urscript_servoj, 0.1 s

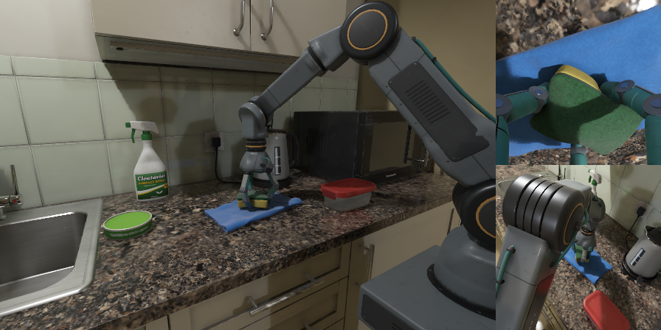R joints -27 31 95 -17 63 -42, 511 237 36, 0 0 -100, 62 79 0, 50, tips 0 -33 147, 29 17 147, -29 16 147. Torso joints 470. Camera -73 582 297, 86 -47 -22, -48 -88 -2
servoj([-0.4799, 0.5419, 1.6569, -0.2947, 1.1055, -0.7289])
rq_move(165)
set_thumb([0.000, -0.033, 0.147])
set_index([0.029, 0.017, 0.147])
set_middle([-0.029, 0.016, 0.147])
set_torso([0.470])

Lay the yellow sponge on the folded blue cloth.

servoj([-0.4791, 0.5503, 1.6666, -0.2889, 1.0804, -0.7201])
rq_move(188)
set_thumb([0.000, -0.029, 0.146])
set_index([0.025, 0.014, 0.146])
set_middle([-0.026, 0.014, 0.146])
